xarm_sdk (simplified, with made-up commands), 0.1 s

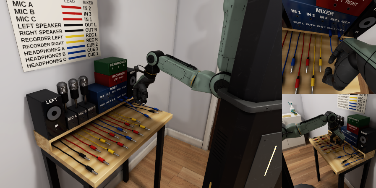R 374 233 109, -36 10 -93, 92 21 -34, 5, tips 22 39 129, 24 74 131, 8 52 89, -14 48 80. Base. Camera -464 469 539, 88 -25 -39, -27 -96 2
arm.set_servo_cartesian([374.0, 232.5, 109.0, -160.0, -9.4, 99.2])
arm.set_gripper_position(36)
arm.move_thumb(22.4, 39.2, 128.7)
arm.move_index(23.7, 74.1, 130.9)
arm.move_middle(8.1, 52.3, 89.5)
arm.move_ring(-13.6, 48.2, 79.8)
base.move(0.0, 0.0, 0.0)

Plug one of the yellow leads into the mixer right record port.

arm.set_servo_cartesian([362.9, 229.6, 104.2, -160.1, -6.1, 116.7])
arm.set_gripper_position(38)
arm.move_thumb(22.4, 38.6, 129.0)
arm.move_index(23.5, 74.2, 130.9)
arm.move_middle(8.1, 52.1, 90.1)
arm.move_ring(-13.7, 48.5, 79.3)
base.move(0.3, 0.0, 0.0)
